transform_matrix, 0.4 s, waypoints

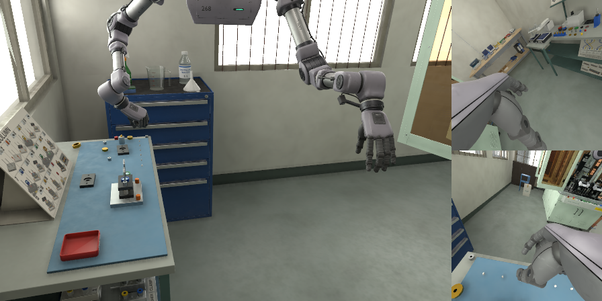R -3 -372 127, -35 -6 -94, -3 100 -5, 16, tips 15 25 124, 22 69 126, 5 43 74, -11 40 66, -27 37 59. L 593 425 269, 0 0 -100, -100 0 0, 96, tips 15 12 123, 26 -105 124, 5 -106 125, -16 -106 122, -40 -102 103. Base. Camera 1528 0 703, -91 2 -41, 0 100 3
right matrix: -0.937 -0.029 -0.348 -0.003 -0.010 0.998 -0.056 -0.372 0.349 -0.049 -0.936 0.127; gripper: 0.016; thumb: 0.015 0.025 0.124; index: 0.022 0.069 0.126; middle: 0.005 0.043 0.074; ring: -0.011 0.040 0.066; little: -0.027 0.037 0.059
left matrix: 0.000 -1.000 0.000 0.593 -1.000 0.000 -0.001 0.425 0.001 0.000 -1.000 0.269; gripper: 0.096; thumb: 0.015 0.012 0.123; index: 0.026 -0.105 0.124; middle: 0.005 -0.106 0.125; ring: -0.016 -0.106 0.122; little: -0.040 -0.102 0.103
base: 0.000 0.000 0.000

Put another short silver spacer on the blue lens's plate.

right matrix: -0.900 -0.177 -0.398 -0.149 -0.132 0.982 -0.138 -0.387 0.415 -0.071 -0.907 0.059; middle: 0.005 0.043 0.073; ring: -0.012 0.040 0.066; little: -0.027 0.037 0.060
left matrix: 0.000 -1.000 0.000 0.593 -1.000 0.000 0.000 0.425 0.000 0.000 -1.000 0.269
